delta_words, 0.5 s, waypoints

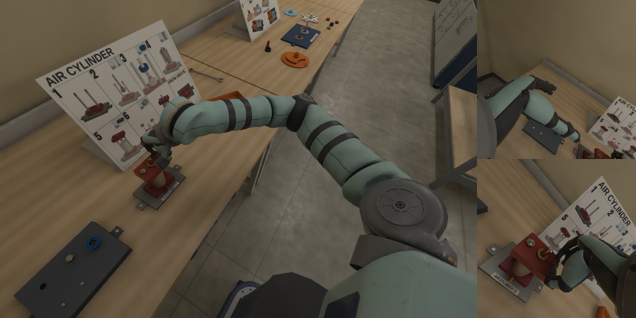R -166 478 339, 0 100 0, -86 0 51, 10, tips 14 24 91, 15 56 92, 5 36 62. L -264 243 0, -7 43 90, 94 -27 20, 81, tips 13 10 103, 18 -89 104, 3 -89 105. Base. Camera 596, 8 81 58, 100 -10 0

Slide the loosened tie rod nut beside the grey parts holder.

R left 1 down 3 near 1 ccw 19 close 1t500500500i500500500m500500500 L left 1 tipaway 0 B500500500
